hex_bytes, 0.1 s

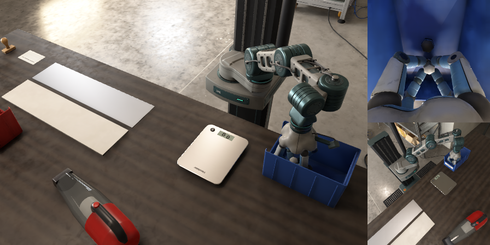R 296 839 634, 6 100 1, -98 6 -18, 22, tips 0 -20 156, 20 0 157, 0 21 156, -20 0 156. Camera 883, -5 71 70, 100 6 0

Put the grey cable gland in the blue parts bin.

7FE806819800800800F46800800800800800800800800800800800800
